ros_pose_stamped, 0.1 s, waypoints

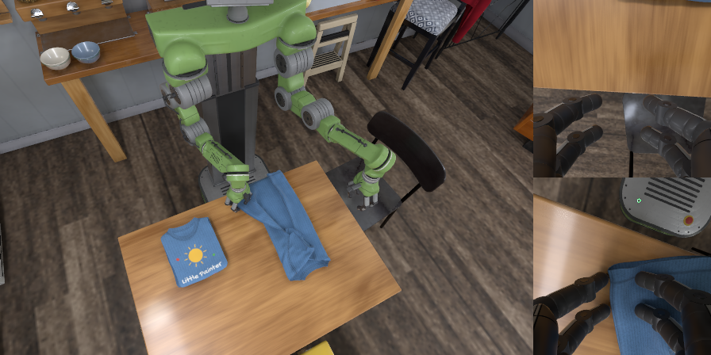R 341 -138 15, 0 0 -100, -36 93 0, 26, tips 19 -21 147, 18 21 146, -18 21 146, -18 -21 146. L 584 262 171, 10 0 -99, -99 0 -10, 40, tips 18 28 147, 18 -28 146, -18 -28 146, -18 28 146. Base. Camera 863 -344 1205, -43 27 -86, 44 90 6
right_pose: {position: {x: 0.3412, y: -0.1384, z: 0.0155}, orientation: {x: 0.183, y: -0.983, z: -0.001, w: 0.000}}
right_gripper: {position: 0.0256}
right_thumb: {thumb_x: 0.0187, thumb_y: -0.0208, thumb_z: 0.1465}
right_index: {index_x: 0.0184, index_y: 0.0207, index_z: 0.1460}
right_middle: {middle_x: -0.0184, middle_y: 0.0206, middle_z: 0.1460}
right_ring: {ring_x: -0.0184, ring_y: -0.0208, ring_z: 0.1463}
left_pose: {position: {x: 0.5844, y: 0.2619, z: 0.1711}, orientation: {x: -0.706, y: 0.707, z: -0.034, w: 0.038}}
left_gripper: {position: 0.0401}
left_thumb: {thumb_x: 0.0182, thumb_y: 0.0283, thumb_z: 0.1467}
left_index: {index_x: 0.0184, index_y: -0.0278, index_z: 0.1463}
left_middle: {middle_x: -0.0184, middle_y: -0.0280, middle_z: 0.1464}
left_ring: {ring_x: -0.0184, ring_y: 0.0283, ring_z: 0.1465}
base: {forward: 0.0000, left: 0.0000, turn_left: 0.000}

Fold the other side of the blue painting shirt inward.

right_pose: {position: {x: 0.3406, y: -0.1395, z: 0.0118}, orientation: {x: 0.183, y: -0.983, z: 0.003, w: 0.002}}
right_gripper: {position: 0.0206}
right_thumb: {thumb_x: 0.0187, thumb_y: -0.0178, thumb_z: 0.1455}
right_index: {index_x: 0.0184, index_y: 0.0167, index_z: 0.1451}
right_middle: {middle_x: -0.0184, middle_y: 0.0166, middle_z: 0.1450}
right_ring: {ring_x: -0.0184, ring_y: -0.0168, ring_z: 0.1453}
left_pose: {position: {x: 0.5847, y: 0.2616, z: 0.1711}, orientation: {x: -0.701, y: 0.711, z: -0.034, w: 0.038}}
left_gripper: {position: 0.0396}
left_thumb: {thumb_x: 0.0182, thumb_y: 0.0284, thumb_z: 0.1467}
left_index: {index_x: 0.0184, index_y: -0.0279, index_z: 0.1462}
left_middle: {middle_x: -0.0184, middle_y: -0.0281, middle_z: 0.1463}
left_ring: {ring_x: -0.0184, ring_y: 0.0282, ring_z: 0.1464}
base: {forward: -0.0011, left: 0.0001, turn_left: 0.000}
